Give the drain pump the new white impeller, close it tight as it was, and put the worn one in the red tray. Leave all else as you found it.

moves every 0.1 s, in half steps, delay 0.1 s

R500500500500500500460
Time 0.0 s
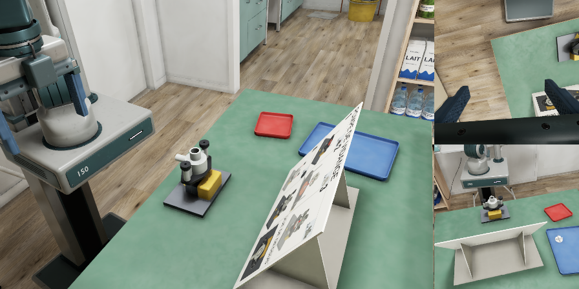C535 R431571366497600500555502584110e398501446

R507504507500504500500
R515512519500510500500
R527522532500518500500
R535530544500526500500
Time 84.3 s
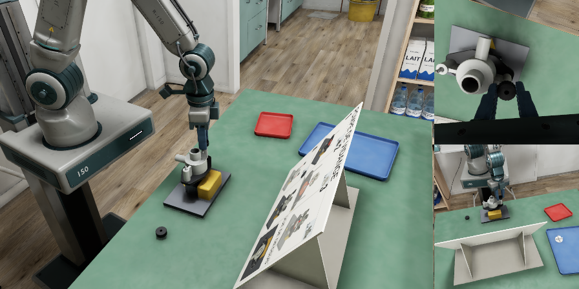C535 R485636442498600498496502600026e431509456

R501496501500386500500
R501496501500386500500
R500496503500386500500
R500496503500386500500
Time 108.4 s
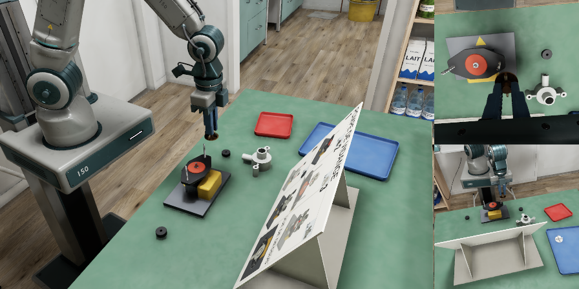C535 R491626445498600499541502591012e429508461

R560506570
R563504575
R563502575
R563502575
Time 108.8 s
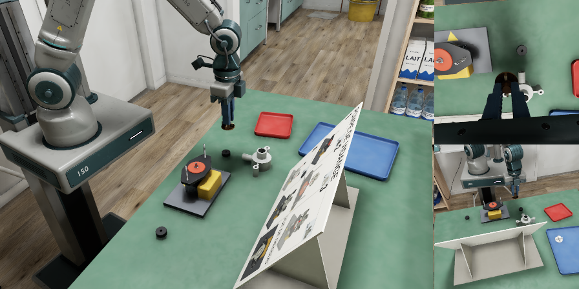C535 R503628459497600499541502591012e437512466

R564504577
R563508578
R560508578e540536542
R557506575
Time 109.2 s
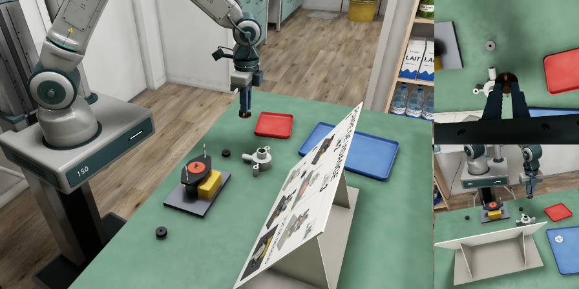C535 R516629475497600499541502591012e446518473

R556506574
R556508571
R556512568
R555520567
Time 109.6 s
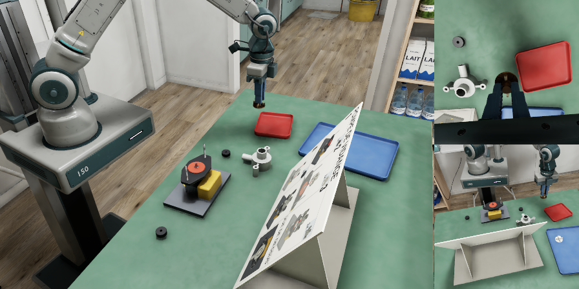C535 R528630490497600499541502591012e454526481

R552532564
R545552557
R537572545
R527584529
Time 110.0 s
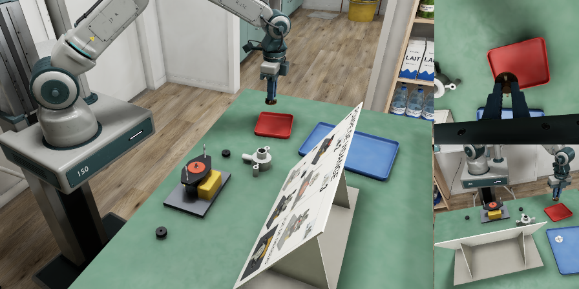C535 R539637504497600499541502591012e463538488

R519584518
R511578509
R504568504
R501552504
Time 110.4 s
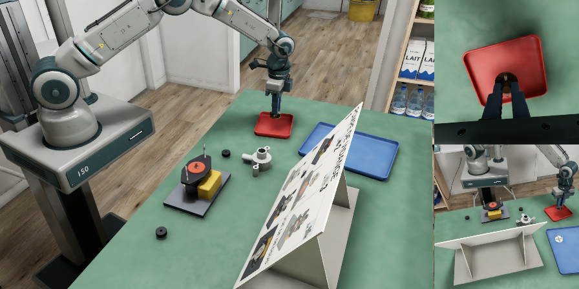C535 R543654508497600499541502591012e470551491

R500536503
R499520501
hold
hold
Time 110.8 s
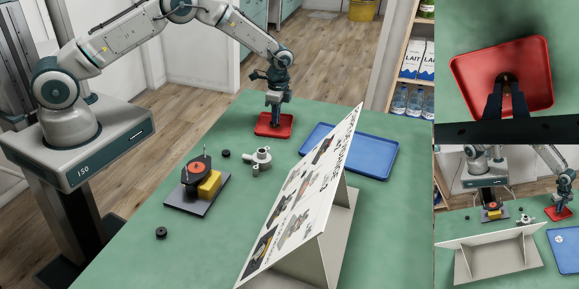C535 R543662509498600499541502591012e472556492

R500500500500500500514
hold
hold
hold
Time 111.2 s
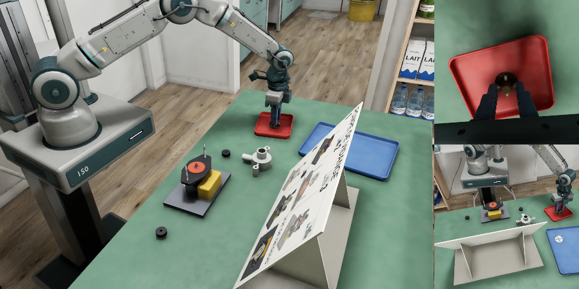C535 R543662509498600499541502591026e472556492

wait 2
R499482499500498500500
R499464499500496500500
R503446497500494500500
R509442489499490499500
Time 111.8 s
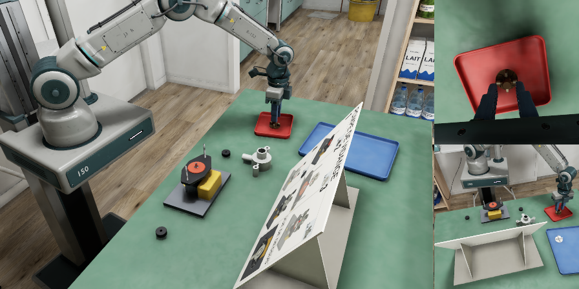C535 R543658509498600499539502592026e471554492

R529448467499484496500
R548458443497480491500
R557474430496478490500
R557484430496478490500
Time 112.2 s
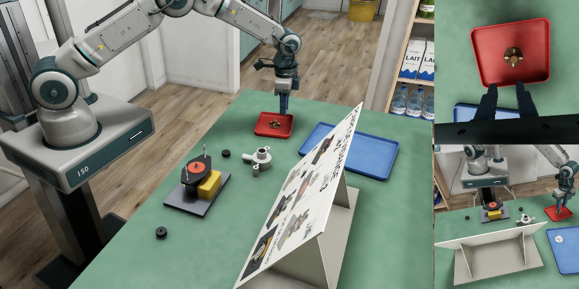C535 R551648501502600498528501596026e471550487

R559488434498478489500
R560488435498478489500
R559488434499478487500
R554492432499478487500
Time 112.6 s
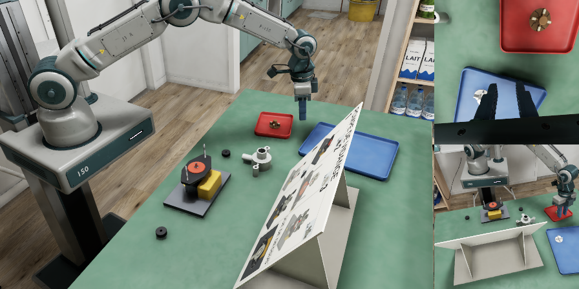C535 R563645487510599497512502599026e474553479

R556498431499478487500
R556506437499480490500
R545524449499484493500
R532538464500490497500
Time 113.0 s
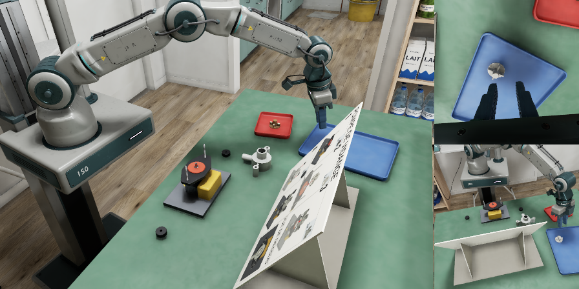C535 R574646473518598498498502600026e478559470

R518536481501494499500
R510526488
R503512494
R500506497
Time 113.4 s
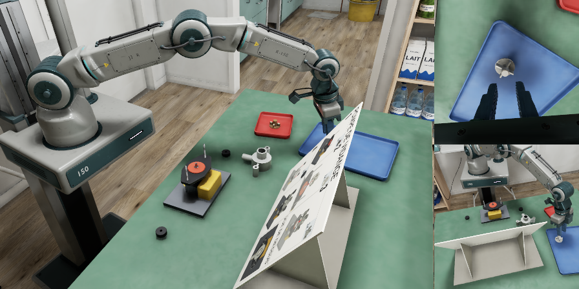C535 R578652469518598499494502600026e482568466

hold
hold
R500506500
R500516503
R500526503
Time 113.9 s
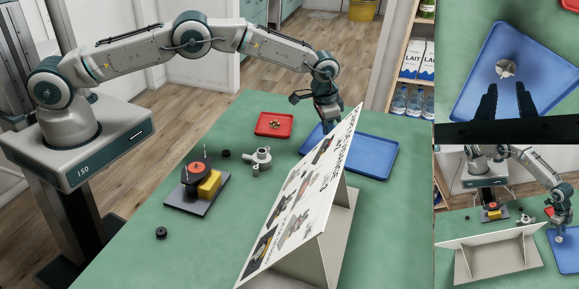C535 R578653469519598499494502600026e482569466

R499532501
R496534498
R496530498
R496522498
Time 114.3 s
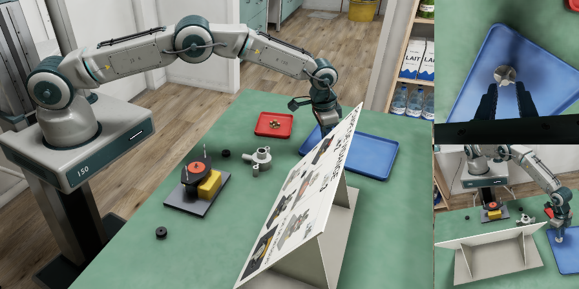C535 R577659469519598499494502600026e483572466

R497516500
hold
R500502500
hold
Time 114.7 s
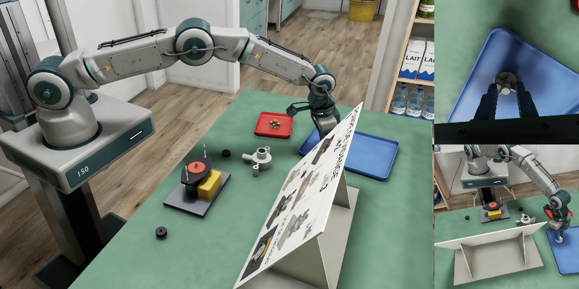C535 R577663469519598499494502600026e483573466

hold
R500500497500500500474
R499502496
hold
hold
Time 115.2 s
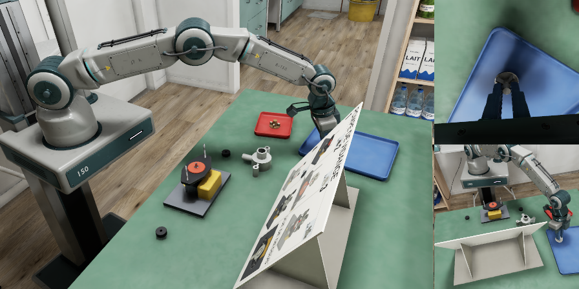C535 R577662469519598499494502600012e483573466

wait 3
R499484499
R499464499
R497442497
R487432495
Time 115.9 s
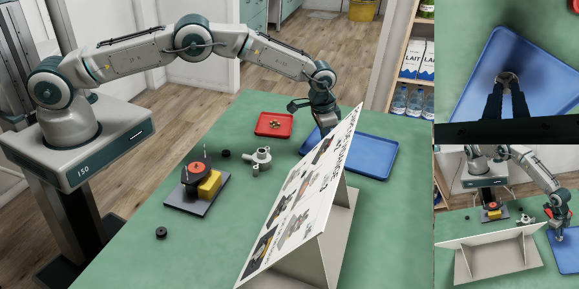C535 R577658468519598499494502600012e482571466

R466430490500498500500
R445430486
R430438478500498500500
R423448474499496501500
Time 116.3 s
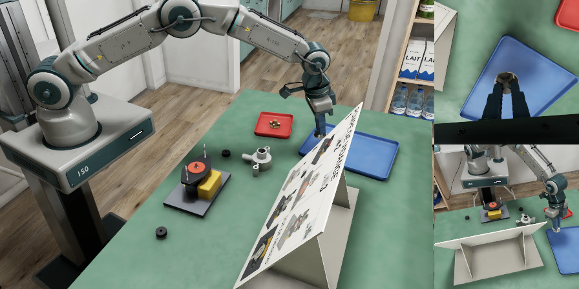C535 R569644466520598499493502600012e477555464

R420454471e444412490
R420452471500498503500e441418490
R417452471501498501500e437422485
R417456471500496500500
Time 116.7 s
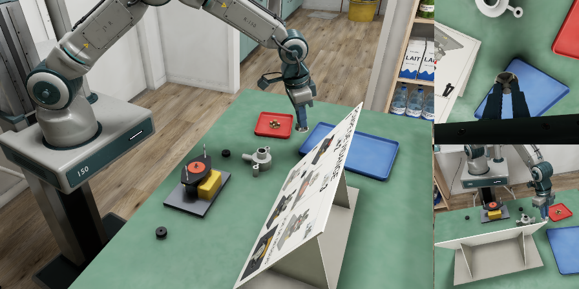C535 R552634460519598499491502600012e465536462

R417460471500496500500
R419464469500496503500
R416476466
R411490461501498501500
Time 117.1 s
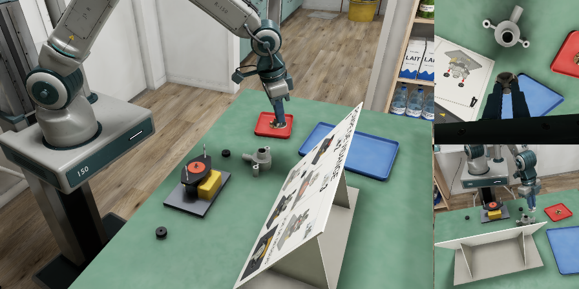C535 R535626454519598500488502599012e451522458

R408498458500496500500
R405498458
R406496465499496501500
R406492470
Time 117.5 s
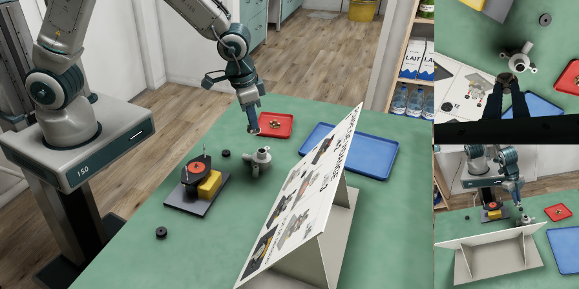C535 R516625446519598500486502599012e438513454

R406494467501498501500
R408498463501498501500
R411500461501496501500
R416500464500496500500
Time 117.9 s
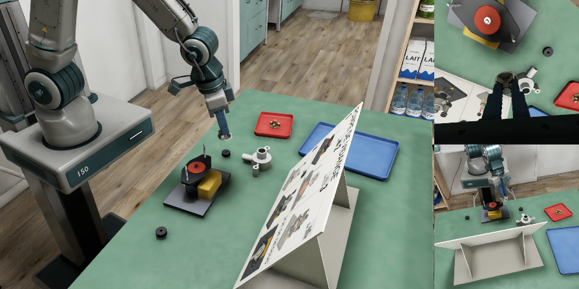C535 R497624439519598501484502599012e424506452

R418510465
R423524468499498501500
R450544479
R479554489
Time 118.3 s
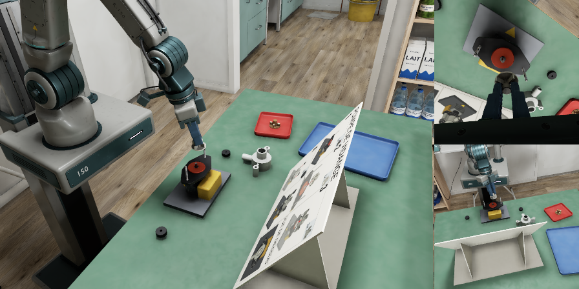C535 R481627432519598501482502598012e415503451

R496550496
R500534497
R501516499
R501506499
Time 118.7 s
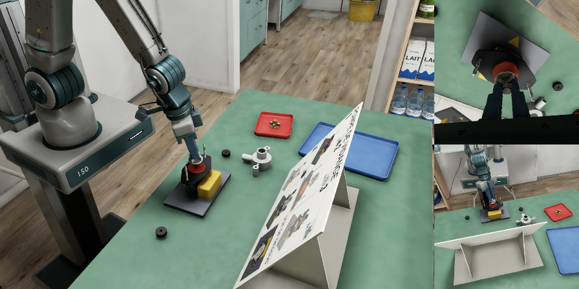C535 R479636431519598501482502598012e421506447

hold
hold
R500502500
R500504500
R500506500
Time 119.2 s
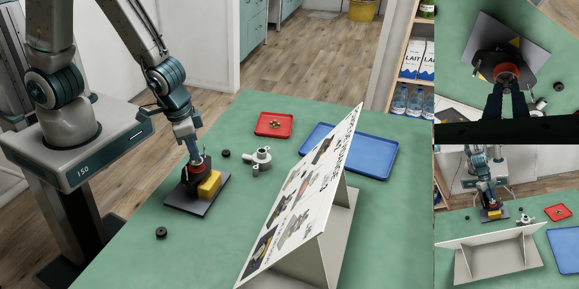C535 R480637431519598501482502598012e421506447

R503508500
R503508500
R501508501
R500506500
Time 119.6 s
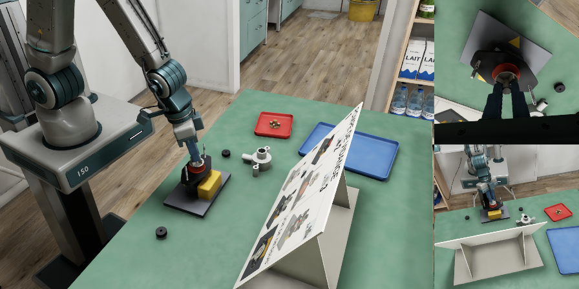C535 R480638431519598501482502598012e423507446

R499506499
hold
hold
hold
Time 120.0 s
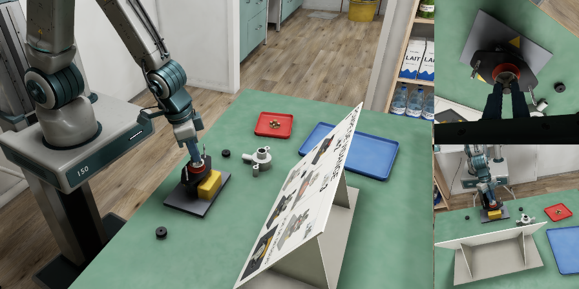C535 R480639431519598501482502598012e423507445

R497504500
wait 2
R496504501
R497502500
R497502500
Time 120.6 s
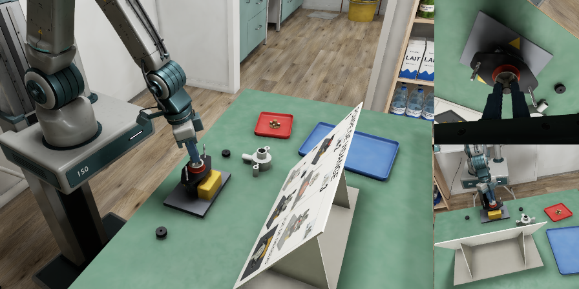C535 R480639431519598501482502598012e423507445

hold
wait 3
R500502500
R501504501
R501506501
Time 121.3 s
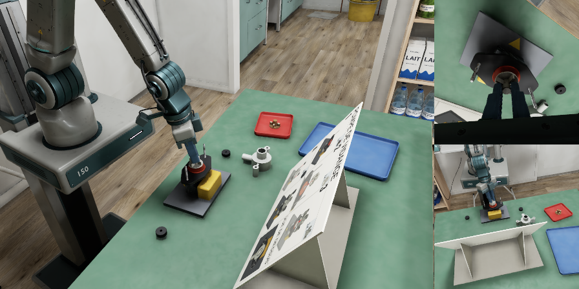C535 R479639431519598501482503598012e423507445

R500508500
R500510500
R500510500
R500508500
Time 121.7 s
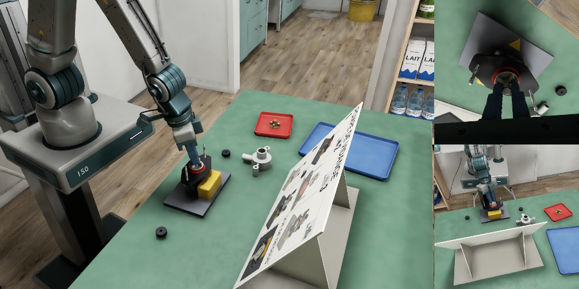C535 R479641431519598501482502598012e425508444

R500510500
hold
R500512500
R500514500
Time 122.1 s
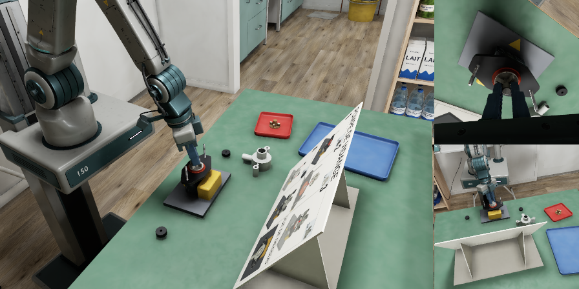C535 R480641431519598501482503598012e425508444

hold
hold
hold
R499512501
R499510501
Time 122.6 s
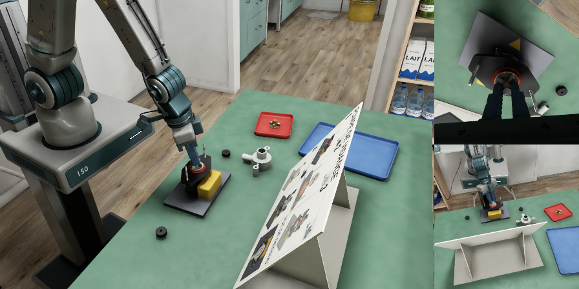C535 R480641431519598501482503598012e425508444

R499508501
R499504501
R499502501
R499500501
R499498501
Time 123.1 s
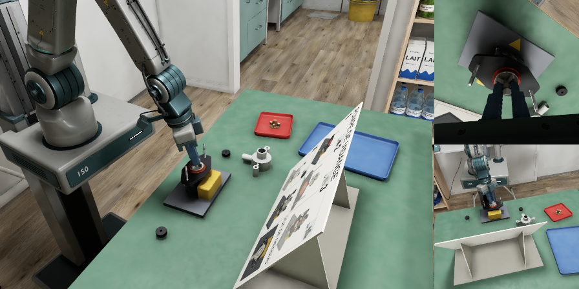C535 R480641431519598501482503598012e425508444

R499496501
R497494500
hold
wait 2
R500498500
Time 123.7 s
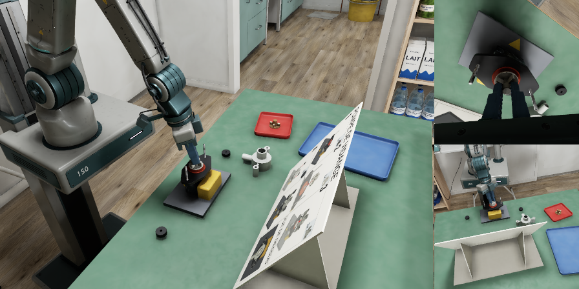C535 R479641431519598501482503598012e424508444

R500496500
R500492500
R500488500
R500486500
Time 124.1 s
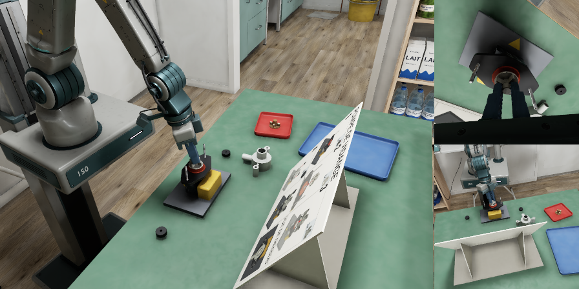C535 R479640431519598501482502598012e424507445

R500488500
R500492500
R500494500
hold
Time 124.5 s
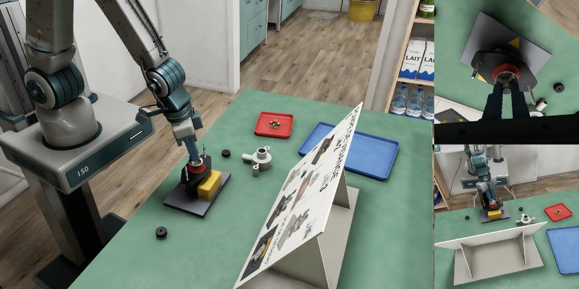C535 R479637431519598501482502598012e422506446

hold
hold
R500502497
R499504499
R500506500
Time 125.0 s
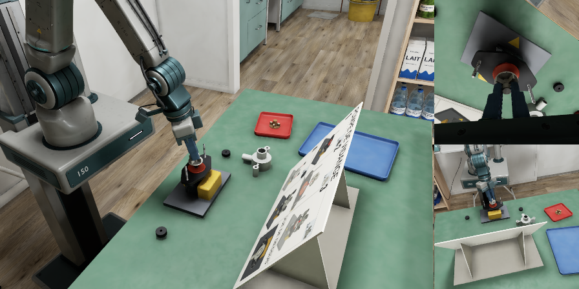C535 R479637431519598501482502598012e421506446

R500508500
R500508500
R500508500
R500506500
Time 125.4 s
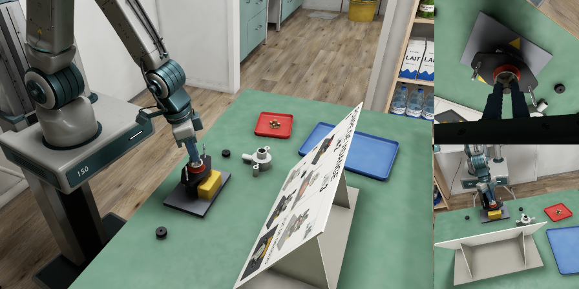C535 R479639431519598501482502598012e423507445

R500506500
hold
hold
hold
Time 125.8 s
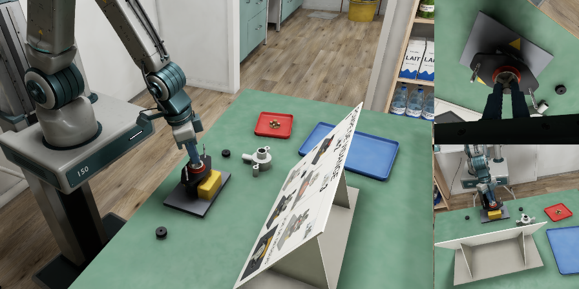C535 R480640431519598501482502598012e424507445

hold
R500502500
R500506500
R501506499
R500506497
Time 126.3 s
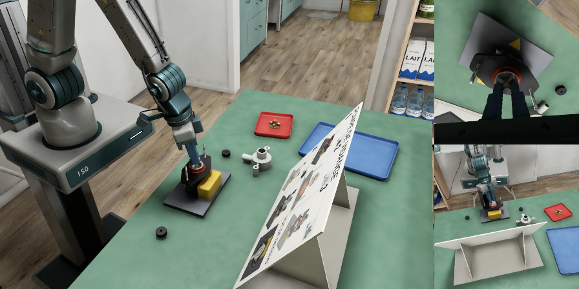C535 R479640431519598501482502598012e424507445

R499508499
R499510501
R499512501
R500514500
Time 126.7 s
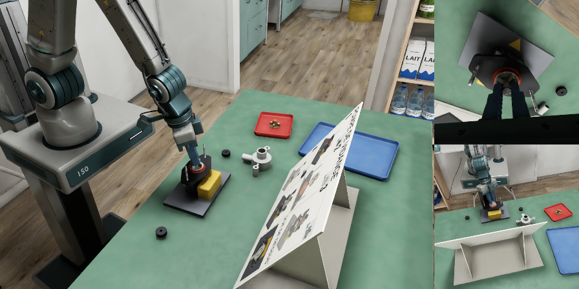C535 R480641431519598501482502598012e425508444

R500518500
R500522500
hold
R500524500
